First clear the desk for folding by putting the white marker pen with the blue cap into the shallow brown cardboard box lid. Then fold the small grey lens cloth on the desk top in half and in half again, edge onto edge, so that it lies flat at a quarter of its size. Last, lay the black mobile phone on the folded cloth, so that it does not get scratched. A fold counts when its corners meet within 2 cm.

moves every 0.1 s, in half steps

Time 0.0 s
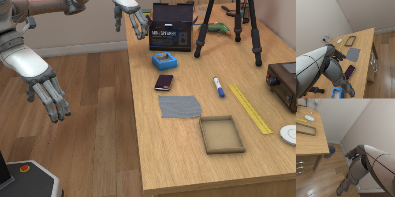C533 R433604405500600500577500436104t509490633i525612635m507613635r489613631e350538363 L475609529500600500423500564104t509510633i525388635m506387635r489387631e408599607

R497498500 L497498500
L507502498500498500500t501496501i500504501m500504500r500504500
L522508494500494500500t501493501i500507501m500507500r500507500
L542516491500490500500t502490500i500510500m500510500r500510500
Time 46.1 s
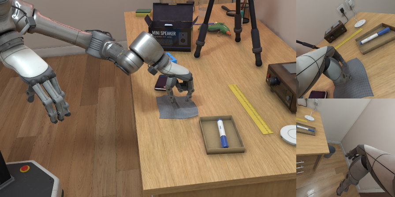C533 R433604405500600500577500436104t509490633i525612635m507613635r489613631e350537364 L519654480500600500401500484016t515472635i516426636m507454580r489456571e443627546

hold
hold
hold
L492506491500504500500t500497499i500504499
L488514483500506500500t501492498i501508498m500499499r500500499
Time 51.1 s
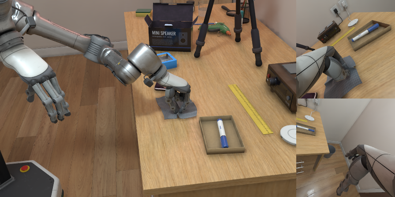C533 R433604405500600500577500436104t509490633i525612635m507613635r489613631e350537364 L517662475500600499400500490000t517457632i518441633m507451568r489454560e441631545

Lt498510502i499490502m500503507r500503507
Lt498513502i499487502m499502510r500501506
Lt497515502i498487502m500501508r500501506
Lt498512501i498490501m500499505r500500505
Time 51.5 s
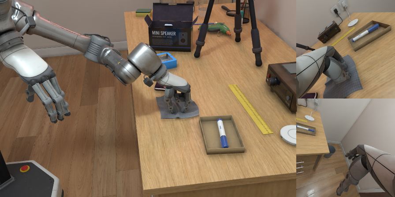C533 R433604405500600500577500436104t509490633i525612635m507613635r489613631e350537364 L516662475500600499400500490009t516467634i517431635m507453578r489456568e441631545

Li499492500
Lt499506500i499493501
hold
Lt500501500i500497500
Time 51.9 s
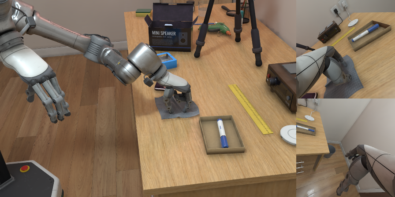C533 R433604405500600500577500436104t509490633i525612635m507613635r489613631e350537364 L517662475500600499400500490016t515472634i516427635m507453580r489456571e441631545

Lt501491499i501505499m500500499r500500499
Lt502484497i502511497m500500496r500500497
Lt502483496i502514497
Lt501489497m500500497r500500497
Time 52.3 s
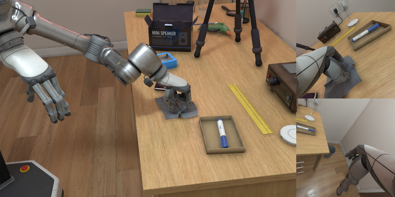C533 R433604405500600500577500436104t509490633i525612635m507613635r489613631e350537364 L517662475500600500400500490000t517461632i518435633m507453577r489456569e441631545

L498488499t500496499i500503499m500500497r500500497
L497476500t499502501i499498501m500500497r500500497
L496468512501498498500t499504502i499496502m500500497r500500497
L495468526503494500500t499505502i499495502m500500497r500499497
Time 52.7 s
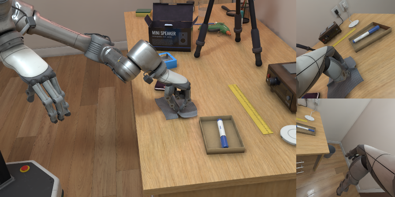C533 R433604405500600500577500436104t509490633i525612635m507613635r489613631e350537364 L516659476500600500401500489000t517459632i518437633m507452573r489456565e442630545

L496476532502494501500t498512502i499491502m500500503r500501506
L497486530502494501500t498510502r500501506
L497494518i499495501r500501506
L498496506m499500502
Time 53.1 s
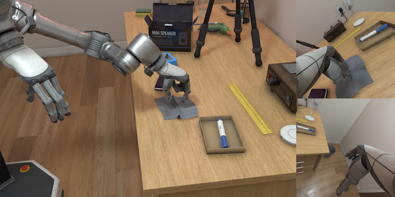C533 R433604405500600500577500436104t509490633i525612635m507613635r489613631e350537364 L516656482500600501401500486013t515469634i517429635m507453576r489457570e442629549

Lm499500502
Lm500500502
L497494500498500499500m500500502
L499492502m500500502
Lm500500502
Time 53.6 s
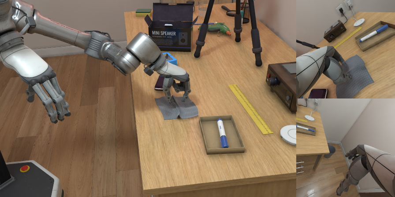C533 R433604405500600500577500436104t509490633i525612635m507613635r489613631e350537364 L516655482500600500401500486014t515470634i516428635m507453579r489457571e442629549

L497496500
Lm500500501
hold
L497498500
L498510499
L498522496500498500500
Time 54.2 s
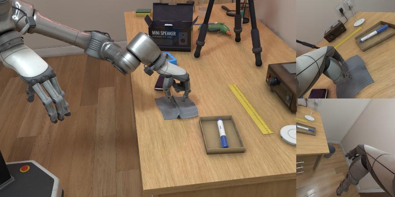C533 R433604405500600500577500436104t509490633i525612635m507613635r489613631e350537364 L516656482500600500401500486014t515470634i516428635m507453580r489457571e441629549

L498528493
L498526493
L498516496
hold
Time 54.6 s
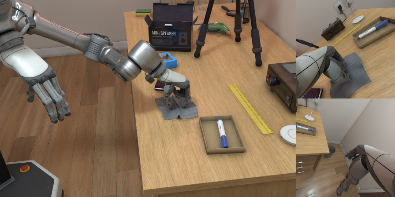C533 R433604405500600500577500436104t509490633i525612635m507613635r489613631e350537364 L516662481500600500401500485014t515470634i516428635m507453580r489457571e440632548

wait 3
L497498500
L497500500
L497502500
Lt501498500i500502500
Li500501500
Lt501493498i501507498m500500499r500499499
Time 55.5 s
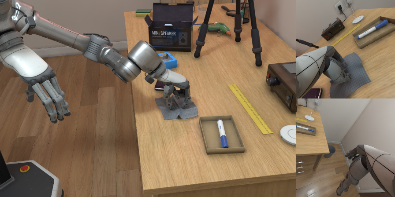C533 R433604405500600500577500436104t509490633i525612635m507613635r489613631e350537364 L516662481500600500401500485012t515469634i517429635m507453580r489457571e440632548

L498504499t501487497i501512497m500500496r500500497
Lt501486496i502513496
Lt500491498m500500497r500500497
Lt500494499i501505499m500500497r500500497
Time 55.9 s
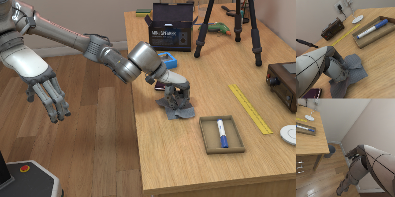C533 R433604405500600500577500436104t509490633i525612635m507613635r489613631e350537364 L517662481500600500401500485000t517458631i518440632m507453576r489457568e440632548

L497500500t499495499m500500497r500500497
Lt499495498m500500497r500499497
L497502500t500494498i501506498m500500497r500499497
Lt500493498m500500497r500499497
